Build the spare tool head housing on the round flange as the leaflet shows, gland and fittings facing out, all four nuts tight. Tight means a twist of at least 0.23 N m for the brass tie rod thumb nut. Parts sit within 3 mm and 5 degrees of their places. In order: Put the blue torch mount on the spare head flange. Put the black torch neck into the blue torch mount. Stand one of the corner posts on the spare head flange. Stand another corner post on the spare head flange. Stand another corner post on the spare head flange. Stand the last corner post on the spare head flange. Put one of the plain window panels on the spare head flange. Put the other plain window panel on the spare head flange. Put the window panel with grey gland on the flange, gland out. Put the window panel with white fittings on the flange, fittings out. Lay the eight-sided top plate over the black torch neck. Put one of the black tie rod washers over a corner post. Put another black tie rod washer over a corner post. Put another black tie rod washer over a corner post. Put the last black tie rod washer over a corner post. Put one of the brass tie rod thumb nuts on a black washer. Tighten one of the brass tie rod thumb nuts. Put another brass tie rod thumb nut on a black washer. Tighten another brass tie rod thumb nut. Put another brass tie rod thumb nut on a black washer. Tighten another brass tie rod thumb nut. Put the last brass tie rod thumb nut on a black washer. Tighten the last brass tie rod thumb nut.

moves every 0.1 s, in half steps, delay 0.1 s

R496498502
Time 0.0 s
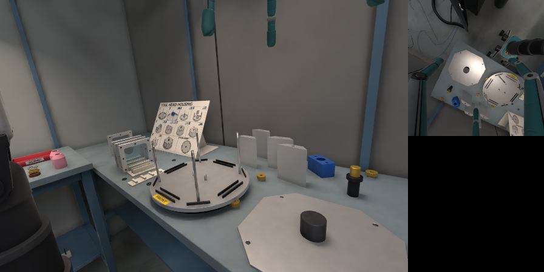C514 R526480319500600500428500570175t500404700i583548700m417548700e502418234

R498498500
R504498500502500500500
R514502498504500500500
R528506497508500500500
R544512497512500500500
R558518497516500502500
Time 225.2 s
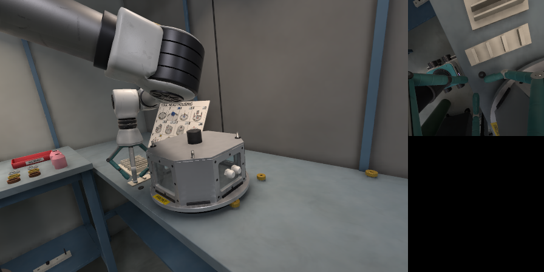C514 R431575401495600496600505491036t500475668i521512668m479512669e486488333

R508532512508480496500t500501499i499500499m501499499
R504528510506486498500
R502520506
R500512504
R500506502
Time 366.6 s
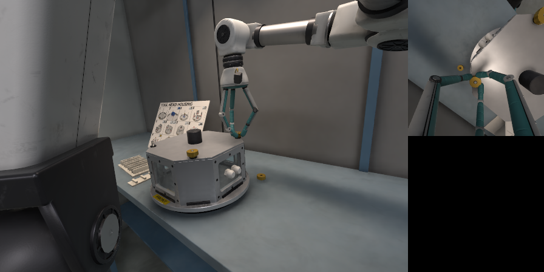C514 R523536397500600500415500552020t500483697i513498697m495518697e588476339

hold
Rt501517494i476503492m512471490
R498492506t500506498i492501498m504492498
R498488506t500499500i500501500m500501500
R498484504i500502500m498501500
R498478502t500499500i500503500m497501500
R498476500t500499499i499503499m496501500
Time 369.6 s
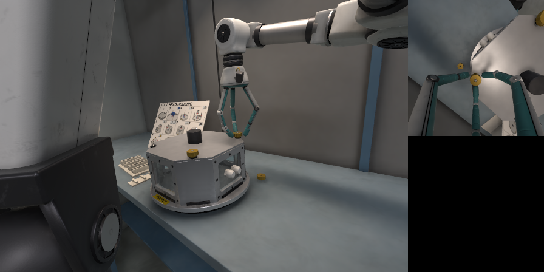C514 R523536398500600500410500544034t500475699i520511699m480511699e588475339

R498498498500356498500
R498498496500350500500
R498498496500356500500i501501500
R498498496500394500500m499500500
hold
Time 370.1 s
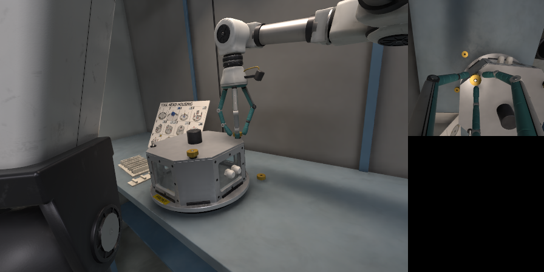C514 R523536397500600500415500448038t500474700i522512699m479513700e589473339

hold
hold
hold
R498496498500498500500
hold
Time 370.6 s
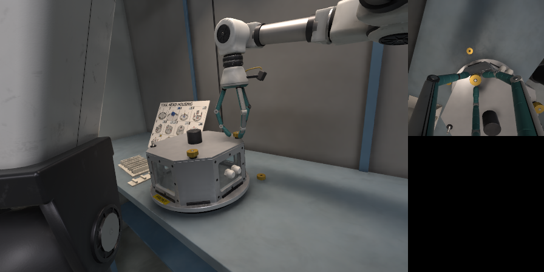C514 R523536397500600500425500434038t500474700i522513699m478513700e589473339

hold
hold
Rt500504500i498499500m502498500
R498498500502502500500t500506500i496498500m504497500
Rt500506500i496498500m504498500
R498498500502506500500t500506500i496498500m505498500
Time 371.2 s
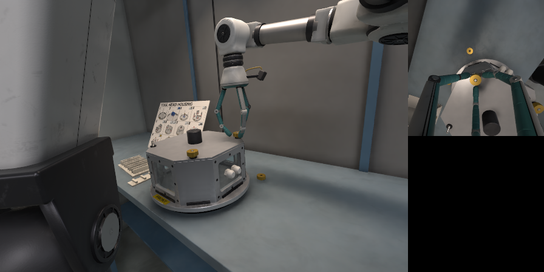C514 R523536398500600500425500433031t500479700i519511699m481511700e589473339

R496498498500512500500t500501500i496498500m505498500
R496498498500520500500i500499500m504497500
R496498498500534500500t500507498i494496498m506496498
R498498498500548500500t500518494i482490493m516490493
R498496498500558500500t500521493i476488491m520488491
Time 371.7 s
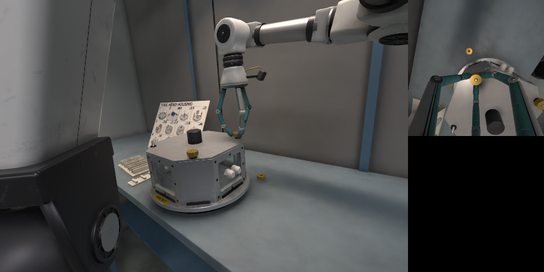C514 R523536398500600500420500441026t500480700i518509700m485509700e589473339

R496496498500562500500m519487492
R496496496500556500500t500521492i473488489m520484490
R496496494500548500500t500524491i468488487m520480489
R498496494500532500500t500526490i464488485m521477488
Ri463489485m519476488
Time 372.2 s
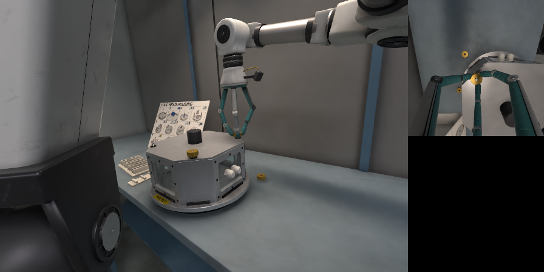C514 R523536398500600501404500473023t500482699i520506699m490512698e588474339

Ri463491486m517475489
Ri463492485m517473488
hold
R494496498500502500500i465493487m520471487
Rt501525491i465494487m520470487
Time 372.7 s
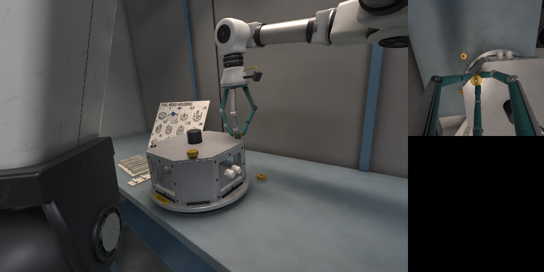C514 R523536398500600501402500481023t500483699i517505698m488513699e589474339

Rt501525491m520469487
R496496498500504500500t501526490i465495486m519468486
R496496498500516500500
R496496500500528500500t501526491i465497487m519467486
R496496500500538500500e504494496
R496496500500540500500t501526491i464498487m518465486
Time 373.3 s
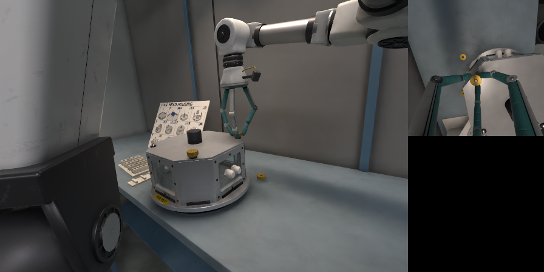C514 R523536398500600500401500489022t500482699i517505698m488512699e588475339

R496496500500536500500
R496496500500530500500t501526490i464500487
R496496500500522500500
hold
Rt501527490i464502487
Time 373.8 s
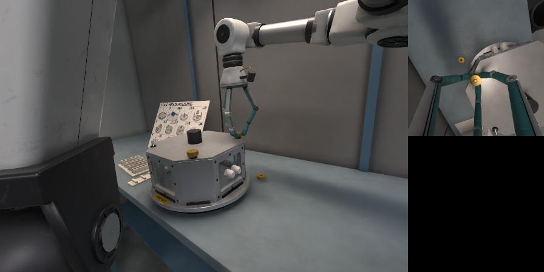C514 R523536398500600500400500508022t500481699i516505698m489513699e588474339

Rt501527490i464503487
Rt501527490i463503487
Rt501527490
Rt501520493i474496491m517476490
Rt500507498i490500498m505491498
R496492500t500499500i501500500m499500500
R496488500t500499500i500501500m498500500
R498482500t500499500i500502500m497500500
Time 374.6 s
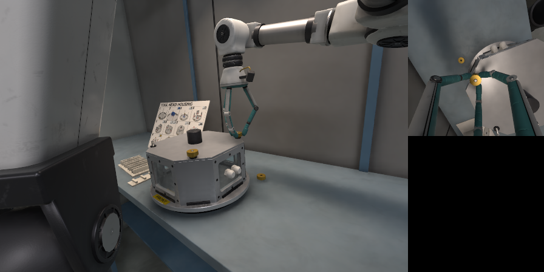C514 R523536398500600500400500510025t500480699i518504699m490515699e588474339

R498474498t500499500i500502500m497500500
R500466498t500495499i503504499m493502500
R508460492500496500500t500493500i506507500m491501501
R520460482500486500500t500495500i505506501m492500501
R543470467500460500500i502504501m495499500
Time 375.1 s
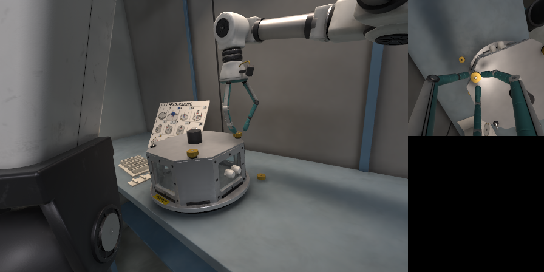C514 R523531398500600500401500510037t500473699i522510699m482516699e588473340

R561484455500432500500m497499500
R575508450500406500500
R579528450500392498500m499499500
R575550460500384498500
R569566467500380498500
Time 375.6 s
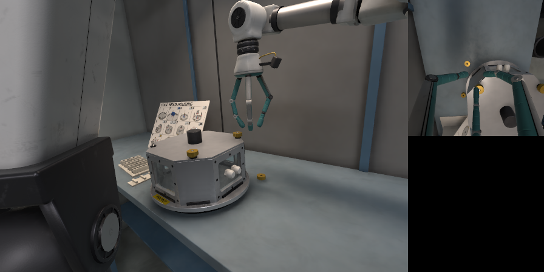C514 R535530391500600501405500467043t500472699i524514699m476514699e596467327

R556580481500378500500
R544590493500378500500
R528596509500376498500
R514600520500376498500
R499598530500376498500
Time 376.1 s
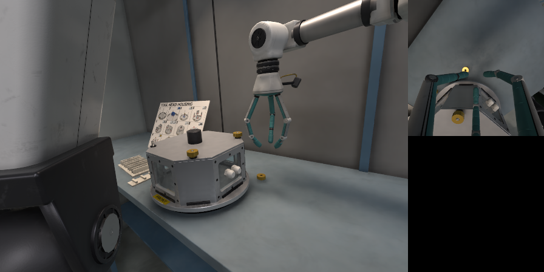C514 R546545387500600500458500409043t500472699i524514699m476514699e600465317

R489594538500380500500e481538536
R481590542502390500500
R477580546502404500500
R477562538502432498500
R481544528502458498500
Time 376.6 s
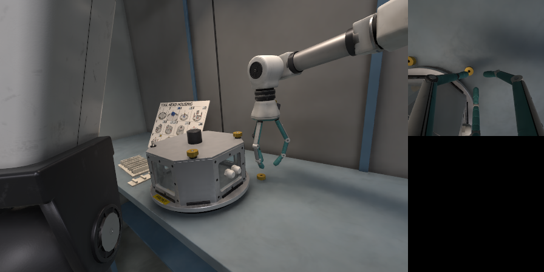C514 R545564395500600500533500406043t500472699i524514699m476514699e596473324

R488524516
R492512508
R494504504
hold
R496498500500500500500
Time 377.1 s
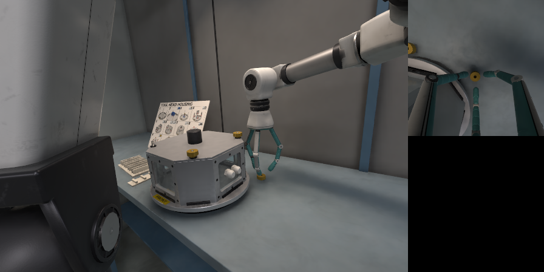C514 R542570399500600500550500413043t500472699i524514699m476514699e593477328

R498498498
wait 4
R500496498
hold
hold
hold
R496510498
R496522498
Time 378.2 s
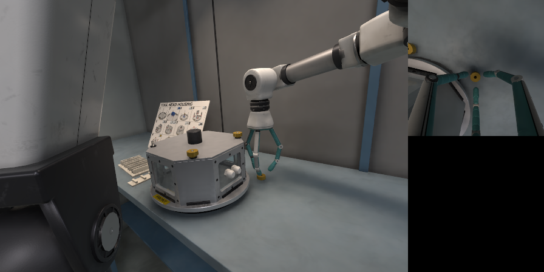C514 R542570399500600500550500413043t500472699i524514699m476514699e593477328

R496530498
R496530500
R498522500
R498514498
R498506498
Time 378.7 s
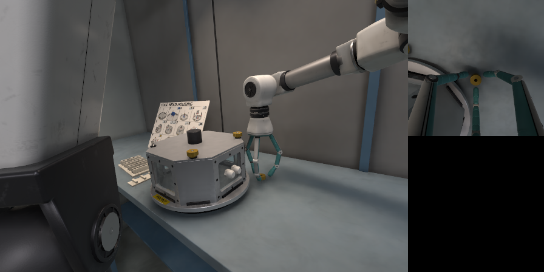C514 R542575399500600500550500413043t500472699i524514699m476514699e592479329

hold
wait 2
Rt500503500i498499500m502499500
Rt500505500i496498500m504498500
Rt500505500i496498500m504498500
Rt500505500i496498500m504498500
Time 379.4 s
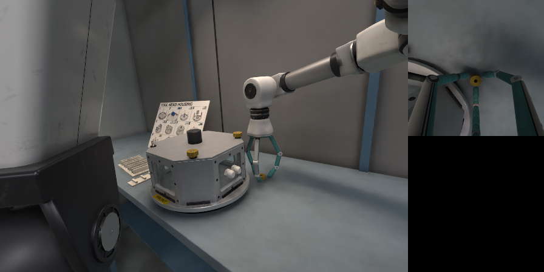C514 R542576399500600500550500413038t500475699i522513699m478513699e592480329

Rt500505500i496498500m504498500
Rt500505500i496498500m504498500
R498498498t500505500i496498500m504497500
Rt500499500i496497500m499500500
Rt500505498i494496498m506496498
Rt500513495i484491493m517490493
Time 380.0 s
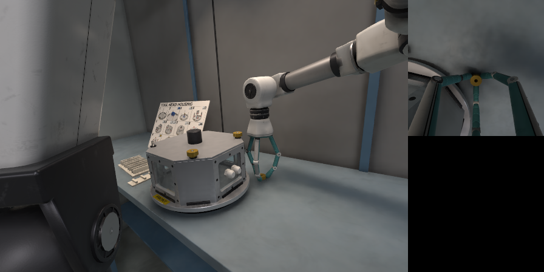C514 R542576399500600500550500413027t500480700i516509700m481511700e592480329

Rt500517494i481490492m521488492
hold
Ri482490493
Rt500514496i482489493m521488492
hold
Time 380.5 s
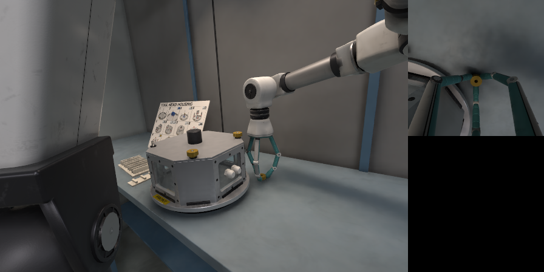C514 R542576399500600500550500413023t500483698i515509699m483510699e592480329

hold
R498488498
R498480500
R504464508
R508450520500498502500
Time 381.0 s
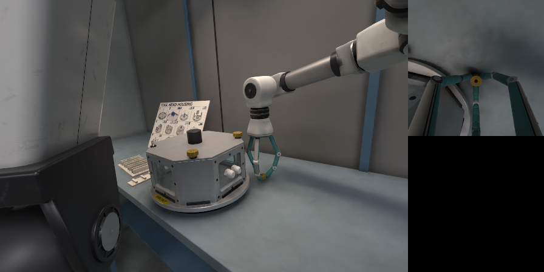C514 R542575399500600500550500414023t500483698i515509699m483510699e592479329

R509424538500486502500
R507400556500470500500
R499390564500440500500i481491493m521489492
R487390566500412500500t500516495i478489491m523487491
R475398561500392500500t500518494i475487489m526486489
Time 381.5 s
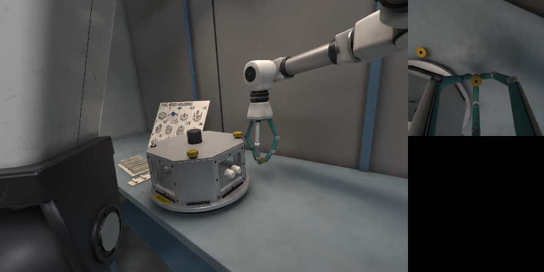C514 R544559408500600500565501424023t500483698i515509699m483510699e591476334

R467402557500382500500t500520493i473485488m529484487
R459406555502378498500
R453408555502376498500
R445412553502376500500
R439416551500376500500
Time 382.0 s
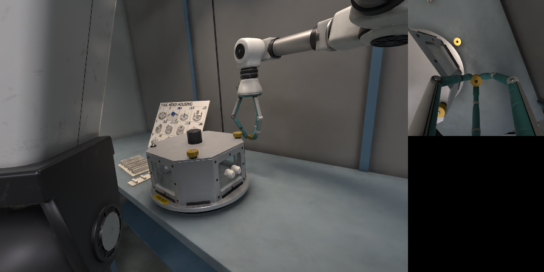C514 R537541420499600500600501493023t500484698i515509699m483510699e585472346

R431420549500376500500
R425424544502376500500
R419428540502378500500
R415432536502378500500
R407440532502378500500
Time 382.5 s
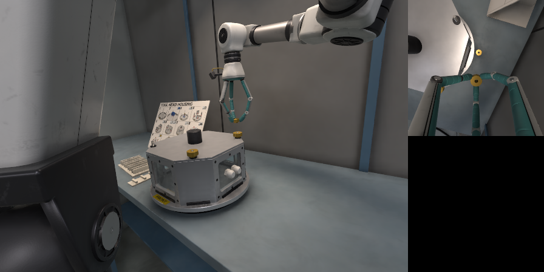C514 R525528428499600500578501563023t500484698i515509699m483510699e577469356

R401446526502376500500i472486488
R396456520502376500500
R392464512502378500500
R386476502500384500500
R384486494500394500500
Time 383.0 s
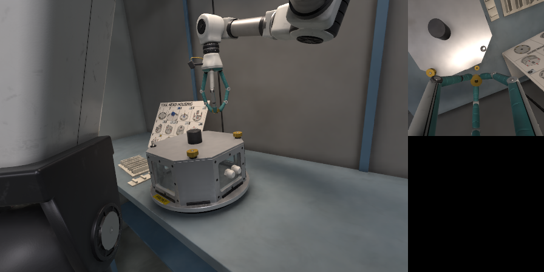C514 R507519434499600500507500600023t500484698i515509699m483510699e565464368

R400498490500422500500
R426506488502452500500
R456510489t500519494m530485488
R476508492
hold
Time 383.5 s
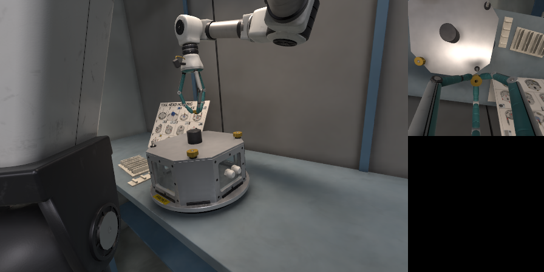C514 R490518433499600499458500591023t500484698i515509699m483510699e555464375

R494500496500498500500
hold
Rt500518494i471486487m530485487
hold
hold
hold
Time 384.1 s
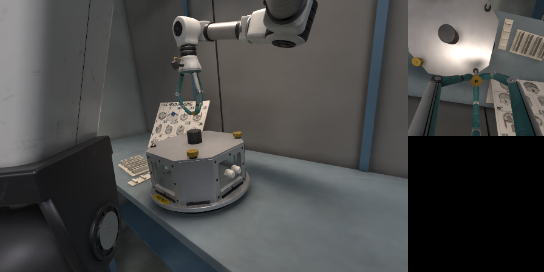C514 R488519433499600499457500590023t500484698i515509699m483510699e554464375

R496510498
R496526496
R494544496
R494556496
R496556496
R498548496
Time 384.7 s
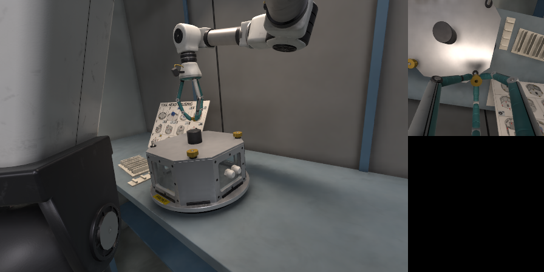C514 R488526433499600499457500590023t500484698i515509699m483510699e554467375

R498534498
R498524496
Ri471487487
hold
hold
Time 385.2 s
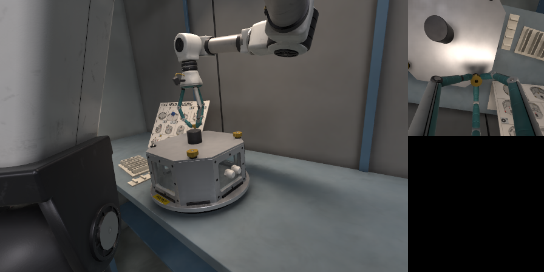C514 R488532432499600499457500590023t500484698i515509699m483510699e555470374

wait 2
Ri471487487m530486488
hold
R496502500500502498500
R496508498500506498500
R496510498500512498500
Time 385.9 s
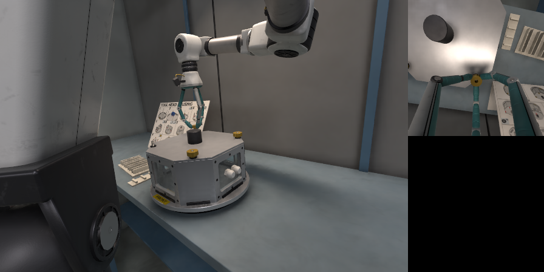C514 R488533432499600499457500590023t500484698i515509699m483510699e555470374

R498510498502520500500
R496506500502542500500
R496502500502566500500
R496498500500598500500t499518494m531487487
R496498500500624500500
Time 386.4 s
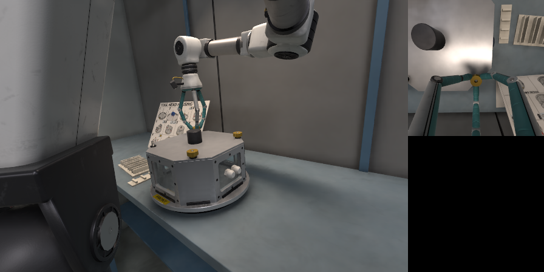C514 R488535432500600500480500598023t500484698i515509699m483510699e554471374

R496498500500644500500
R496498500500652500500
R496498500500656500500
R496498500500656500500
R496498500500656500500
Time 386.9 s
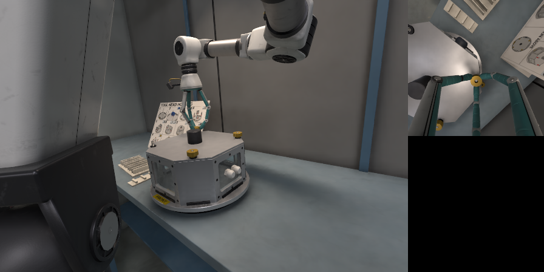C514 R488535432500600500568500573023t500484698i515509699m483511699e554473374

R496498500500656500500t499517495i470488487m530485488
R496498500502656500500
R498498500502656500500
R498498500500654500500
R498498500500654500500
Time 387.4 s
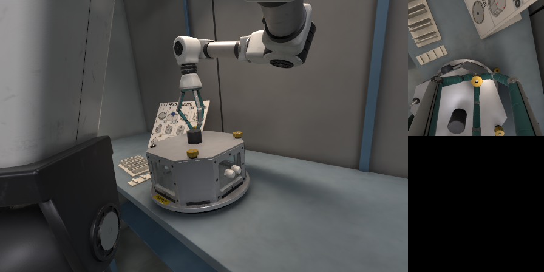C514 R488535433500600501598500478023t500485698i515509699m484512699e553476373

R498498500500656500500
R498500498500656500500e498510498
R498500498500656500500t499515495i469488487m529483487
R498498498500656500500
R498498496500656500500t499515495m530482486e500502500
